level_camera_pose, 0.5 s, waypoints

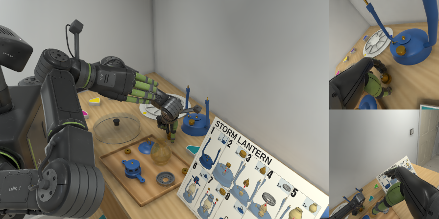R -90 418 806, 29 60 75, 94 -2 -35, 96, tips 15 -12 123, 21 106 124, 4 106 125, -13 107 122, -28 104 102. L 9 854 1174, 0 100 0, 16 0 -99, 50, tips 14 -14 124, 24 -79 125, 6 -79 125, -10 -41 62, -22 -39 57. Base. Camera 870, -1 53 85, 100 2 0
R477605452529560575594498465096t500500500i500500500m500500500r500500500l500500500 L502714543500600500516500401050t500500500i500500500m500500500r500500500l500500500 B500500500

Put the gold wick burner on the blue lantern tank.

L502713543500600500516500401041t501495500i500504500m500505500r500501504l501500502
